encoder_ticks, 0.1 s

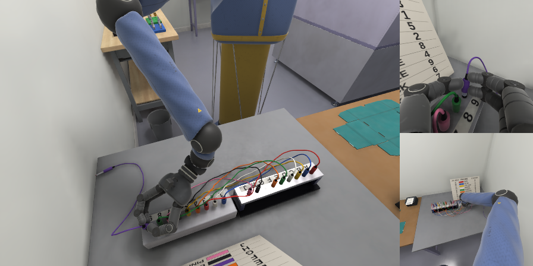R joints 85 17 -125 75 -62 -66 -84, 1037 -255 94, 79 -51 -34, -53 -85 4, 7, tips 0 -17 159, 15 11 160, -15 14 161. Torso joints 798. Base. Camera 1154 -40 652, -66 -17 -73, -19 98 -5
3014,2246,623,2904,1347,1296,1096,7,0,-17,159,15,11,160,-15,14,161,798,0,0,2048

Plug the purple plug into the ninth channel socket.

3011,2243,617,2899,1356,1295,1093,0,0,-11,156,15,7,158,-15,8,158,798,0,0,2048
